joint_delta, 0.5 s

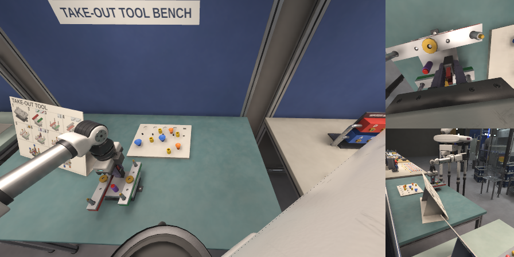R joints -71 99 94 122 84 82 71, 646 74 98, 0 0 -100, 86 -52 0, 21. Torso joints 683. Base. Camera 242 -40 628, 62 -35 -70, -49 -87 0

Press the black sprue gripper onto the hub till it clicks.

R505488523498522487497479
